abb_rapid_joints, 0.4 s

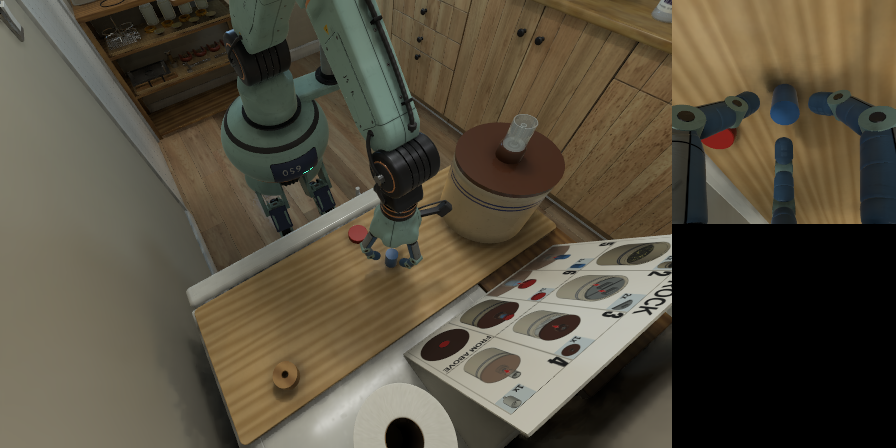R joints -6 29 102 -1 42 51, 484 53 67, 0 0 -100, 71 -71 0, 48, tips 0 -32 147, 27 16 147, -27 16 146. Torso joints 278. Base. Camera 732 -158 647, -52 20 -83, 46 88 -8
MoveAbsJ [-5.9,29.0,101.8,-0.9,41.6,51.4], vmax, fine, tool0;
g_MoveTo 47.7;
Set_thumb [0.0,-32.0,146.6];
Set_index [27.3,16.5,146.6];
Set_middle [-27.4,15.7,146.5];
Set_torso [278.4];
Set_base [0.0,0.0,0.0];

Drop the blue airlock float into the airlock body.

MoveAbsJ [-6.0,30.4,102.0,-0.9,40.0,51.6], vmax, fine, tool0;
g_MoveTo 48.0;
Set_thumb [0.0,-31.9,146.7];
Set_index [27.7,16.8,146.6];
Set_middle [-27.3,15.7,146.5];
Set_base [0.1,0.2,0.0];
